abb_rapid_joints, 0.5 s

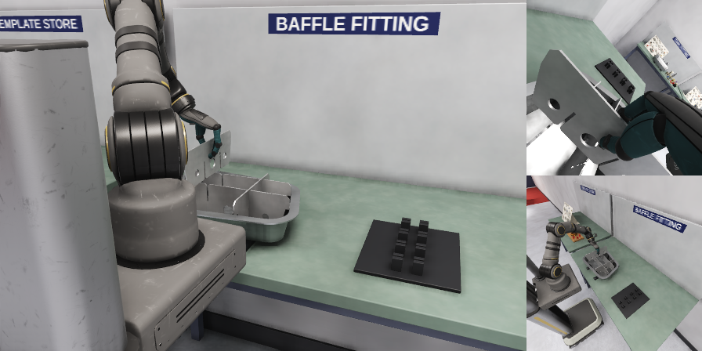R joints -41 35 -8 90 -31 80 132, 450 137 177, 0 -8 -100, 6 -100 8, 0, tips 13 33 104, 20 43 105, 6 42 105. Torso joints 590. Base. Camera -422 -402 483, 86 39 -34, 41 -91 0
MoveAbsJ [-40.7,35.1,-8.3,90.2,-30.7,79.8,131.7], vmax, fine, tool0;
g_MoveTo 0.0;
Set_thumb [13.1,33.0,103.9];
Set_index [19.8,42.6,105.3];
Set_middle [5.7,42.3,105.1];
Set_torso [590.4];
Set_base [0.0,0.0,0.0];

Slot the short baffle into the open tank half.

MoveAbsJ [-40.5,36.2,-8.1,90.1,-30.0,79.1,132.1], vmax, fine, tool0;
g_MoveTo 0.5;
Set_thumb [17.0,60.7,88.4];
Set_index [16.0,28.7,97.8];
Set_middle [3.4,27.9,96.2];
Set_base [0.0,0.2,0.0];
